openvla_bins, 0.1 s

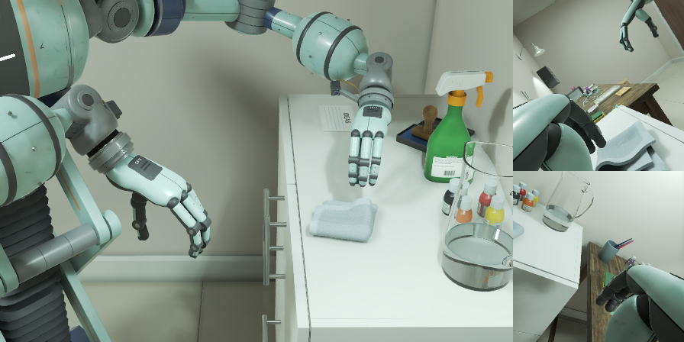R -121 93 1054, 9 87 49, 94 10 -33, 76, tips 15 2 124, 21 92 126, 4 92 125, -12 93 121. L 181 11 1327, -10 99 8, 18 -6 98, 31, tips 15 -25 124, 21 -69 125, 4 -71 125, -12 -70 121. Camera 765, 0 -85 -52

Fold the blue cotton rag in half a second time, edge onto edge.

128 128 128 128 128 128 201 128 128 128 128 128 128 128 128 128 128 128 128 130 127 127 117 127 131 77 128 130 129 128 128 128 128 128 128 128 128 128
